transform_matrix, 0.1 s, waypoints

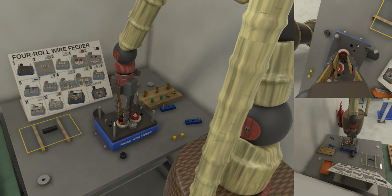R 489 136 115, 0 0 -100, 86 51 0, 28. Base. Camera -198 441 726, 71 -42 -57, -46 -88 8
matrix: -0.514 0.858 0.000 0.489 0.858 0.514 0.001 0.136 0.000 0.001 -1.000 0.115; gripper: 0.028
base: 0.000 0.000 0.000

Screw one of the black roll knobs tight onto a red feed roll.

matrix: -0.365 0.931 -0.002 0.489 0.931 0.364 -0.002 0.135 -0.001 -0.002 -1.000 0.115; gripper: 0.015
